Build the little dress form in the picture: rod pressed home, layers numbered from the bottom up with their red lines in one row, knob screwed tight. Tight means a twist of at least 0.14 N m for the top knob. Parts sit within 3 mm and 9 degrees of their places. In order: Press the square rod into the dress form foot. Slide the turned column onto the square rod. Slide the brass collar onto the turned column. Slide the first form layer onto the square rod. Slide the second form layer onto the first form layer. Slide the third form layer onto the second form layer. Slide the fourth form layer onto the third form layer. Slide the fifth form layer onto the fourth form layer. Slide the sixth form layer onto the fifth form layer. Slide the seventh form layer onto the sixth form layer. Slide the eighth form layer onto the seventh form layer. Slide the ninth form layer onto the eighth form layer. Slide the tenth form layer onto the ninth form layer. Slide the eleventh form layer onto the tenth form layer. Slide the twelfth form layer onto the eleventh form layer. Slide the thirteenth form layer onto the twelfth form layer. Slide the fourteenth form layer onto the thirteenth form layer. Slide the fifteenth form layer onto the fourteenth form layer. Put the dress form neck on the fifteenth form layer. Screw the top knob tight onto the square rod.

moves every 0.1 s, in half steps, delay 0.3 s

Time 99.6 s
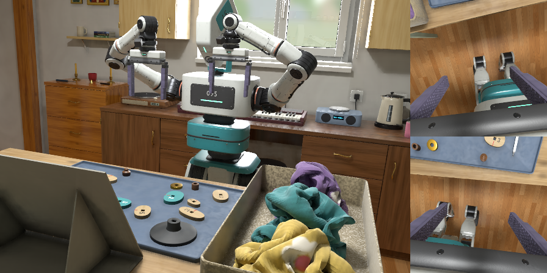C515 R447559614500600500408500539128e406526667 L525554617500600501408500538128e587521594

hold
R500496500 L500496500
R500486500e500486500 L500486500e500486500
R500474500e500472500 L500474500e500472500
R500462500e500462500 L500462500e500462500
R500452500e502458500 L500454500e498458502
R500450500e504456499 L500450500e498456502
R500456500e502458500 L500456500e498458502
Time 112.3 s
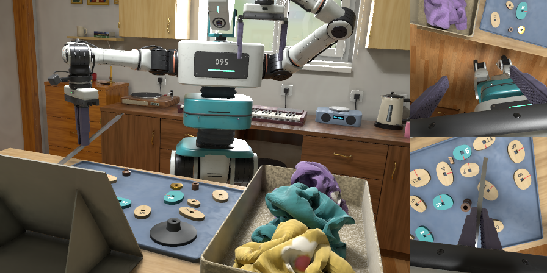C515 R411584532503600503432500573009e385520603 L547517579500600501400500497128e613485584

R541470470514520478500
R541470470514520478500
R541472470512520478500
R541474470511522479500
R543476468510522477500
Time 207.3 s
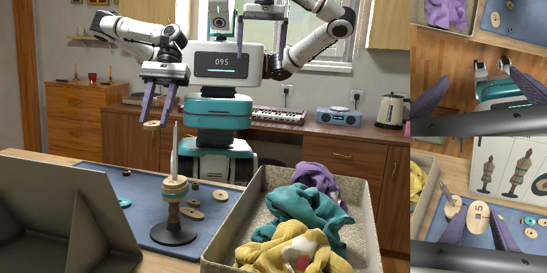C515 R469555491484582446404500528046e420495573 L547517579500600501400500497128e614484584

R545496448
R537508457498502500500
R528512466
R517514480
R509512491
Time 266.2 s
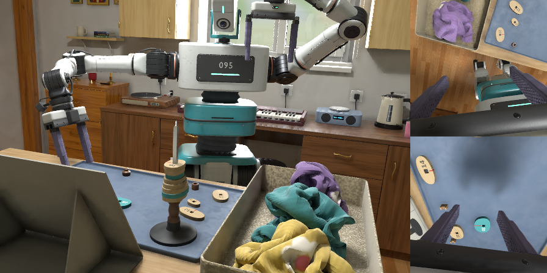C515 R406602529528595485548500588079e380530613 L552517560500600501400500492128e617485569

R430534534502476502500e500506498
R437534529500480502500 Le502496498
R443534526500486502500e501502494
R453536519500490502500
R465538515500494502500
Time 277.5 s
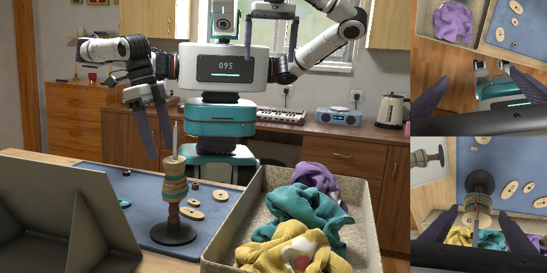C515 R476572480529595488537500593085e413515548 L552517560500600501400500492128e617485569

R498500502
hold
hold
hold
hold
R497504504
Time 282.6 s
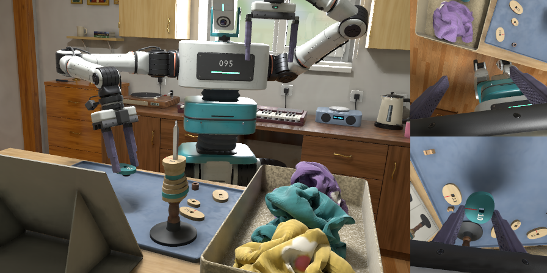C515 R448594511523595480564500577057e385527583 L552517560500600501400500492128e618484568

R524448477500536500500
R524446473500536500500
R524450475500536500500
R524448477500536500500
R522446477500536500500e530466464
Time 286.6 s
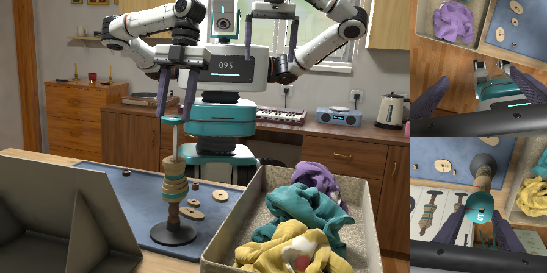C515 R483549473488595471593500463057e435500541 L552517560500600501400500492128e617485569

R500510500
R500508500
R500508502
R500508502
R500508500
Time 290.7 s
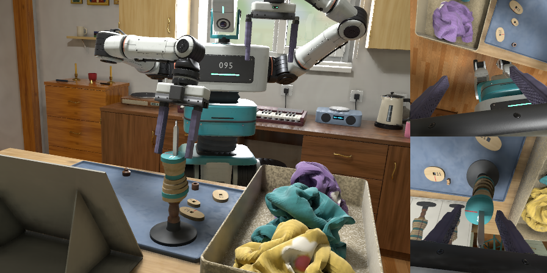C515 R484572476488595471593500463072e430511539 L552517560500600501400500492128e617485569

R516488537
R512492528
R507494519
R504496511
hold
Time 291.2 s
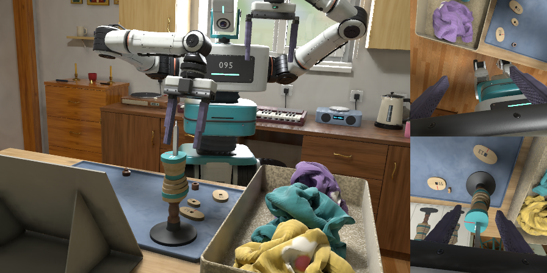C515 R488569487488595471593500463072e429507541 L552517560500600501400500492128e617485569

hold
hold
R495502503500498500500
R487502508500494500500
R475504516500490500500
R466506523500484500500
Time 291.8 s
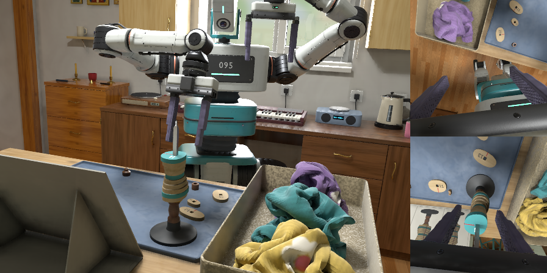C515 R489568489488595471593500463072e429506541 L552517560500600501400500492128e617485569

R457510532500480500500
R448512536502476500500
R448516534502470500500
R451524527502466500500
R459528516500464500500
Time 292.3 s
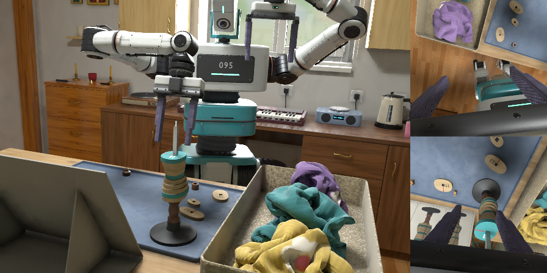C515 R480570495493595469597500477072e418508546 L552517560500600501400500492128e618485569

R465530505500464500500
R470532499502464500500
R472532498502464500500
R477532494500464500500
R479532491500464500500
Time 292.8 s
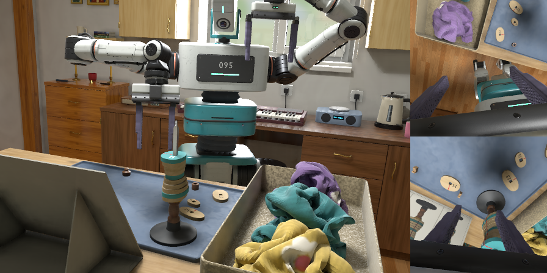C515 R468577500503595469600500510072e402515557 L552517560500600501400500492128e618485569

R478534488500464500500e483512520
R478534486500464500500
R480534487500466500500
R482536485500466500500
R482536485498464500500
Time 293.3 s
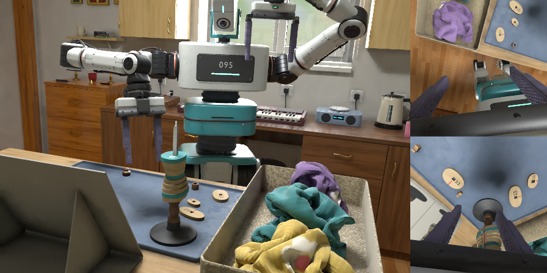C515 R462586497513595472590500543072e395520564 L552517560500600501400500492128e618485569

R482536485500464500500
R480534485500466500500
R482536485500466500500
R480536485500466500500
R480534483498466500500
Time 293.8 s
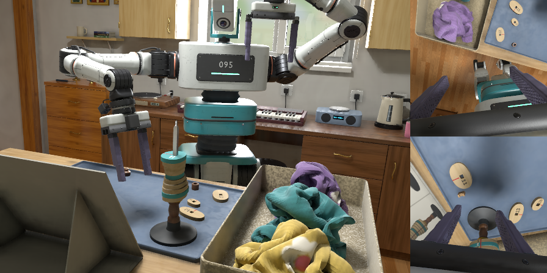C515 R457596494522595479571500571072e394524565 L552517560500600501400500492128e618484569

R478536482498468500500
R476540486500468500500
R469544489500470502500
R465548492498474502500
R472552498498482500500
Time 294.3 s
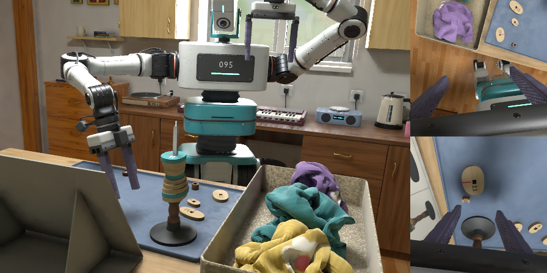C515 R451606489528595486545500589072e395529563 L552517560500600501400500492128e618484569

R480550501500488500500
R488544502
R496536501
R500526500e505502495
R498518500
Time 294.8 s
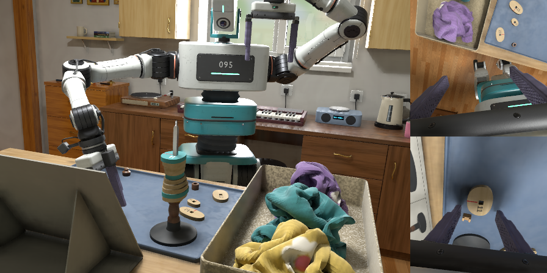C515 R444620488530595492527500596072e398535561 L552517560500600501400500492128e618484569

R498508498
R500504500
hold
R500500500500500500475
hold
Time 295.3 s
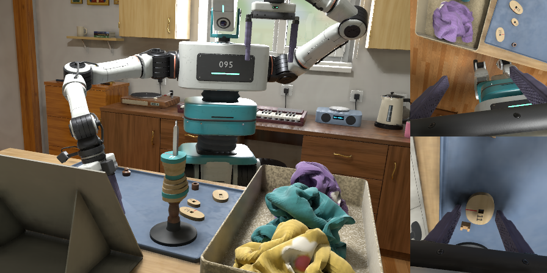C515 R443625488530595492527500596072e399536560 L552517560500600501400500492128e618484569

hold
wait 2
R500500500
hold
hold
R500492500
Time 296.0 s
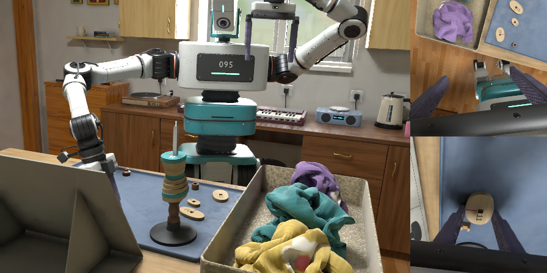C515 R443625488530595492527500596055e399536560 L552517560500600501400500492128e618484569

R500484500500500500490
R500470500
R502456498
R502442498
R502430498500504500500
R505418497500512500500
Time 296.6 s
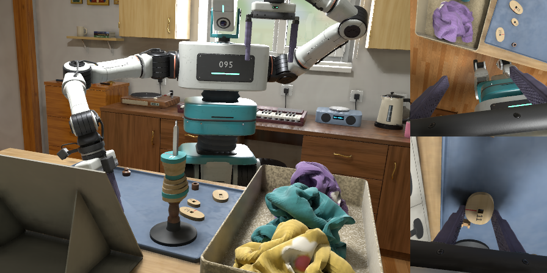C515 R443622488530595491528500596055e398535561 L552517560500600501400500492128e618484569

R509416497502520500500
R510424498502528500500
R515436496500532500500
R517446497500534500500
R517452495500536500500
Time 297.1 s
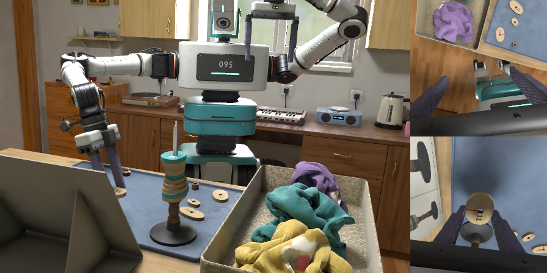C515 R444602487529595489536500593055e395528563 L552517560500600501400500492128e618484569

R517454495500536498500e502476500
R517454495500536498500
R517452493500536500500
R518452491500536500500
R515452492500536500500
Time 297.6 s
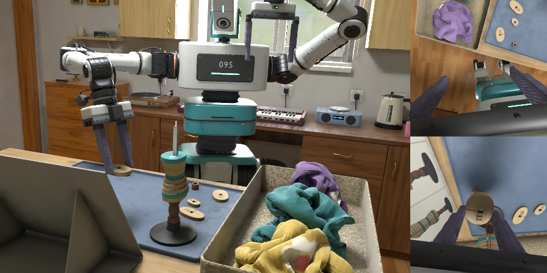C515 R449587486524595480564500577055e395522564 L552517560500600501400500492128e618485569

R515452494500536500500
R515452494500536500500
R517452495500536500500
R519454495500534500500
R517454495500536500500
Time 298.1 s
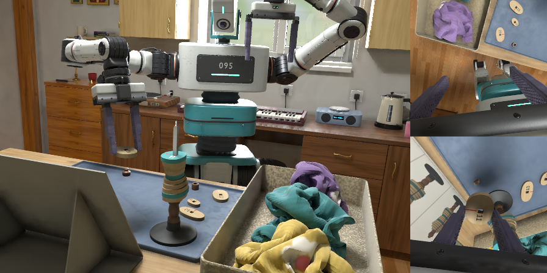C515 R453573484516595473587500550055e397516562 L552517560500600501400500492128e617485569

R515454494500536500500
R515454492500536500500
R517454493500534500500
R519456493500534500500e538464480
R526458492500534500500
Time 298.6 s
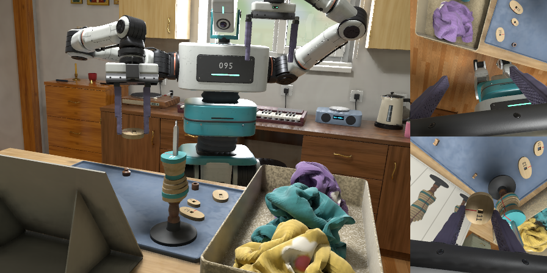C515 R458560483506595469598500518055e403510557 L552517560500600501400500492128e617485569

R532460489500532500500
R541464486500532502500
R549470483500530502500
R560482479500524500500
R564494478500516500500
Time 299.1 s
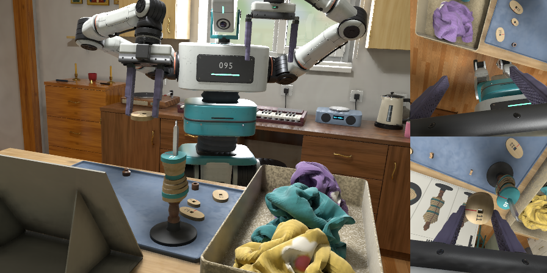C515 R464548480496595469599500485055e414501552 L552517560500600501400500492128e617485569

R556506480498512500500
R543512484498508500500
R526514492498504500500
R510514498
R502510498
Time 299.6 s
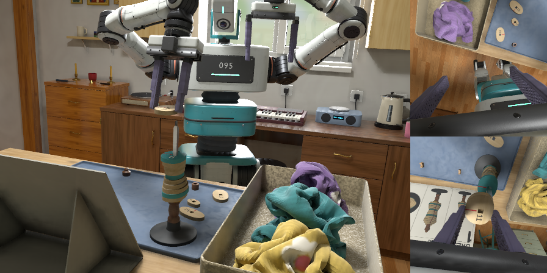C515 R480545475489595471594501465055e433496544 L552517560500600501400500492128e617485569

hold
R500500500
hold
hold
R500502500
